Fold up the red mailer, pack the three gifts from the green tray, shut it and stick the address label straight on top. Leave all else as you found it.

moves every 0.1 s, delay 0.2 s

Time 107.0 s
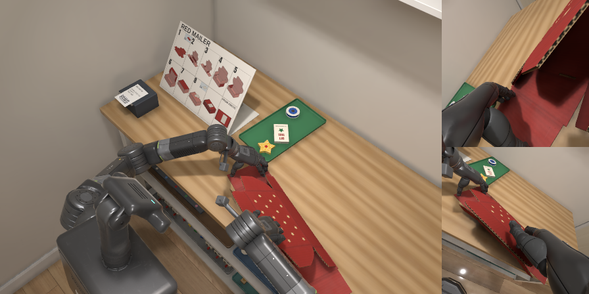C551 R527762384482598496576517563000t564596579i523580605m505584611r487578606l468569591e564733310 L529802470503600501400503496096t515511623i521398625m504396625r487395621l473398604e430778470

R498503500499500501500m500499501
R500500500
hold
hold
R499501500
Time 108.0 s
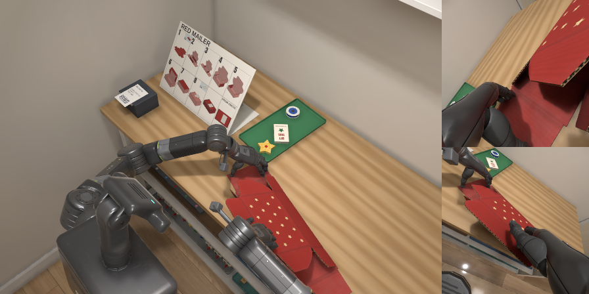C551 R523768382480598494576519562000t564596579i523580605m505584611r487578606l468569591e564735312 L529802470503600501400503496096t515511623i521398625m504396625r487395621l473398604e430778470

R496505499
R496505499499500501500
R497505499m500500501
R498506499m499500501
R498506499499501500500
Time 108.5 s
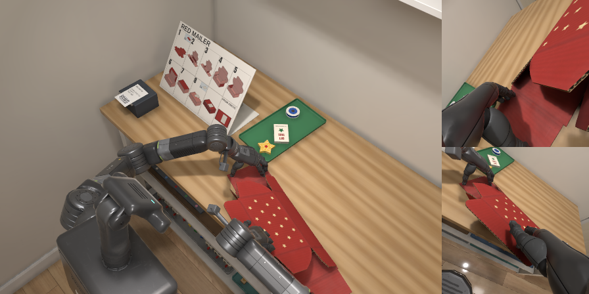C551 R521771381480598493576520562000t564596579i523580605m505584611r487578606l468569591e564736312 L529802470503600501400503496096t515511623i521398625m504396625r487395621l473398604e430778470

R497505499
R497505500
R497506499499500501500 Lt503496500
R497506499
R497505499
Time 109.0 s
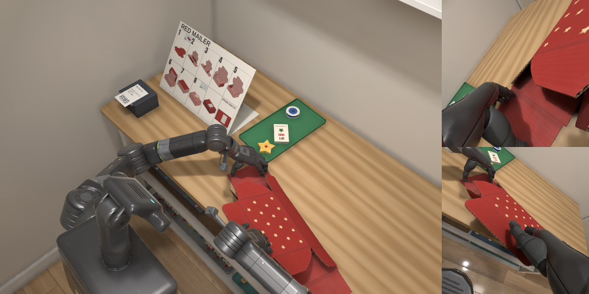C551 R520774381479598492576521561000t564596579i523580605m504584611r487578606l468569591e564737313 L529802470503600501400503496096t515511623i521398625m504395625r487395621l473398604e430778470

R498505499499500500500 Lt503495501
R498505499 Lm500498501
R498506499m501500500e499499501
R497506499499500501500 Lm500498501
R498505499
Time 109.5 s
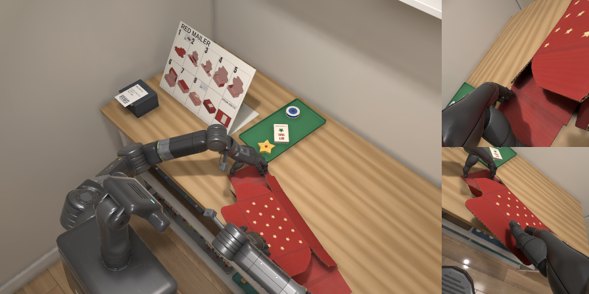C551 R518776380479597491576522561000t564596579i523580605m505584611r487578606l468569591e565738314 L529802470503600501400503497096t515511622i521398625m504395625r487395621l473398604e430778470

R498505500 Lm499498500
R498505500
R498506500499501500500m499500500
R498506499
R498506499
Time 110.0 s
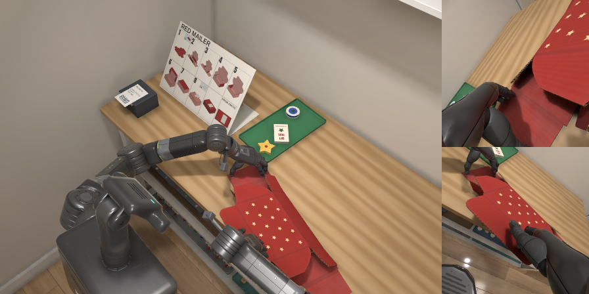C551 R517779380478597490576523561000t564596579i523580605m505584611r487578606l468569591e565739314 L529802470503600501400503496096t515511622i521398625m504395625r487395621l473398604e430778470

R498505499
R498506499499500501500 Lm499499500
hold
R499503500m500499501
hold
